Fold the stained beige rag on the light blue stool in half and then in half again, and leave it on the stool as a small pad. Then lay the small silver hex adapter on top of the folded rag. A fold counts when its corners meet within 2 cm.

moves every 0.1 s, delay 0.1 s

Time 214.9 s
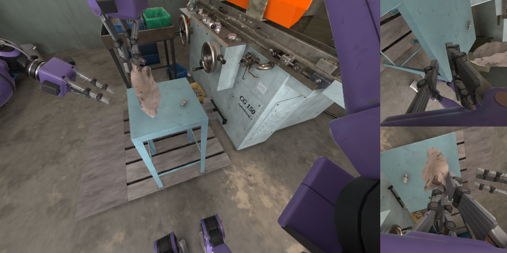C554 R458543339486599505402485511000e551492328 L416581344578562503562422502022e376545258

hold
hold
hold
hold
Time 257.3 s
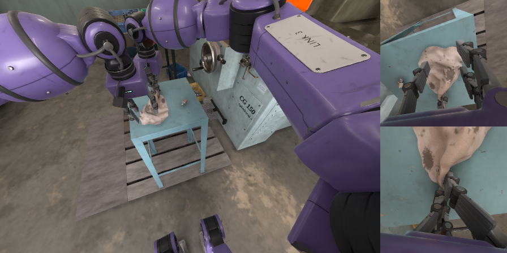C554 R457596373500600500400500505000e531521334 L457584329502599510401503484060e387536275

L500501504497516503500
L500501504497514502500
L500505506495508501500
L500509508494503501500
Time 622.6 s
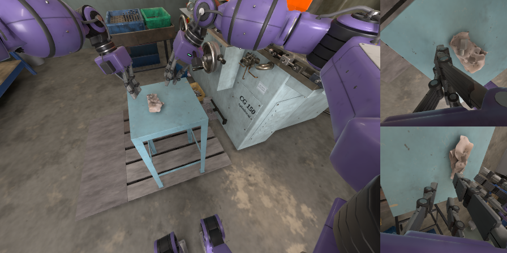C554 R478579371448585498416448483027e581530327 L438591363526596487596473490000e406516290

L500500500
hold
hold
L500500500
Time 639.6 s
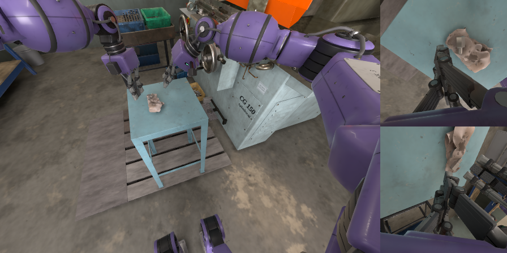C554 R467586378427568504433430475000e581540327 L441590361508599492596491475000e407510289

R483512510504500512500 L506501497502504505500e504491500
R487509505503500508500 L508502498501502502500e505494502
R489507501 L509502498
R491508498501500502500 L509503499
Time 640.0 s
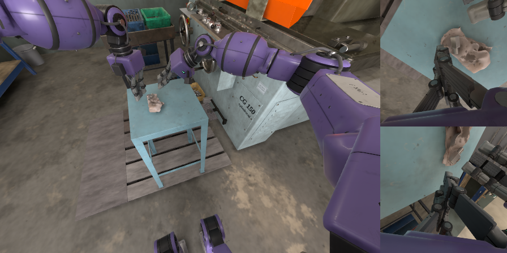C554 R461590380420560506441424472000e578548326 L444591360504600493596494472000e409507290

R491508497 L505502500
R492507497e496499502 L502501500
R494503498e497497502
Re499499501
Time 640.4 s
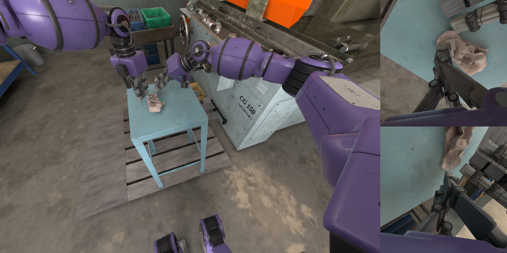C554 R458592379420560506441424472000e577549327 L445591360504600493596494472000e409508290

R500501500
hold
R500500500
hold
hold
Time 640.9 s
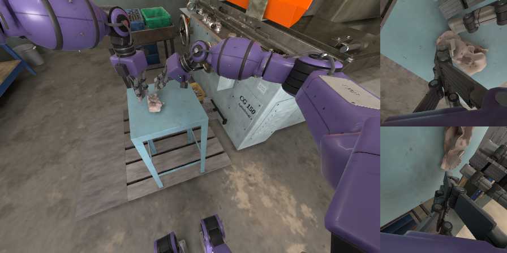C554 R458592379420560506441424472000e577549327 L445591360504600493596494472000e409507290

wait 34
R498503499 L501502500
R496505498 L502503500
R497506498 L502504499
R499505499 L501504499
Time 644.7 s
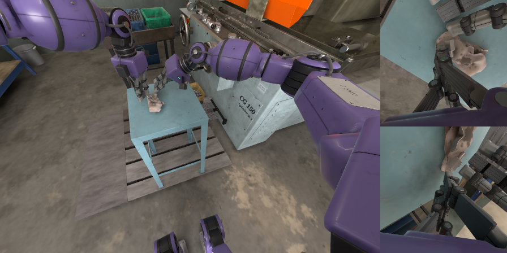C554 R457594378420560506441424472000e576550327 L446592360504600493596494472000e410508290

R501504499 L500504500
R501504500 L500504500
R501504500 L500504500
R500504500 L500504500
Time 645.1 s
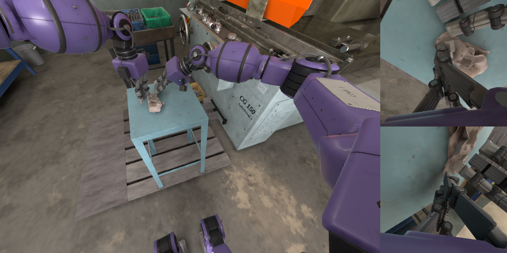C554 R457595378420560506441424472000e576551327 L446594360504600493596494472000e409509290

R500502500 L500503500
L500503500
L500504500
L500504500
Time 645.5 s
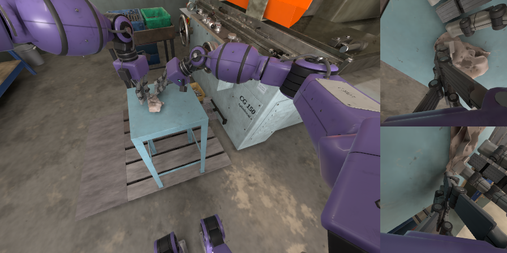C554 R457596378420560506441424472000e576551327 L446595360504600493596494472000e409510291

hold
L500501500
hold
hold
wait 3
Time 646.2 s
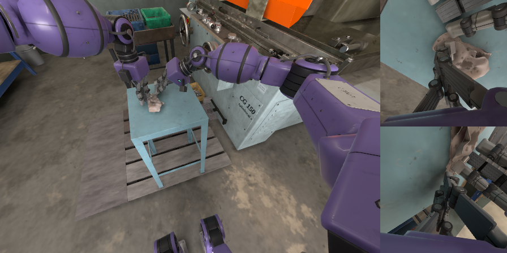C554 R457596378420560506441424472000e576551327 L446596360504600493596494472000e409510291

hold
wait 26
R500504500500500499500 L500501501
R500505500 L500502501
hold
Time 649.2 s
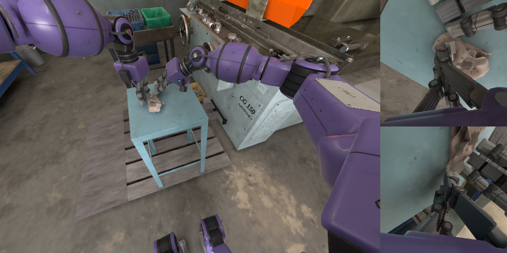C554 R457596378420560506441424472000e576551327 L446596360504600493596494472000e410510291

R500506500
hold
hold
hold
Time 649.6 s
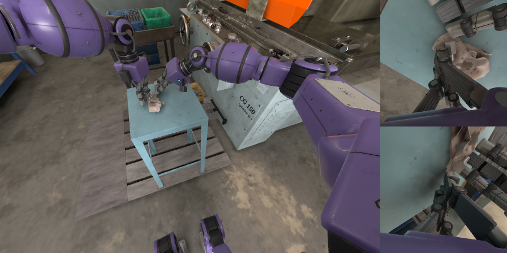C554 R457596378420560506441424473000e576551327 L446596360504600493596494472000e410510291

hold
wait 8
L500501500
L500502500
hold
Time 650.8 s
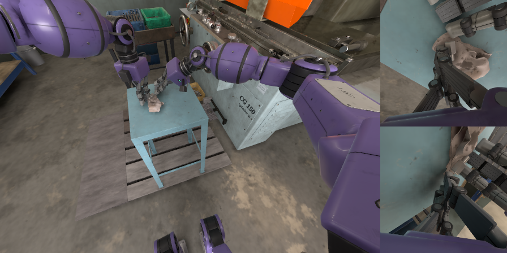C554 R457596378420560506441424473000e576551327 L446596360504600493596494472000e409510291

hold
hold
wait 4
L499502501
hold
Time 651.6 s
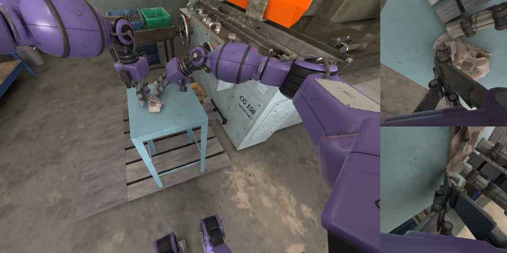C554 R457596378420560506441424473000e576551327 L446596360504600493596494472000e409510291

hold
hold
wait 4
L499502501
hold
